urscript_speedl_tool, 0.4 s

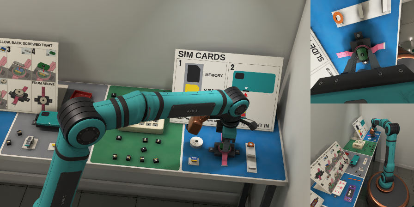R 294 1272 1113, 0 100 0, -10 0 -99, 34. Camera 1312, 1 69 72, 100 -2 0

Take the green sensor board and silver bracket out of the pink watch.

speedl(in_tool([-0.001, 0.003, 0.002, 0.00, -0.01, 0.00]), a=5)
rq_move(192)
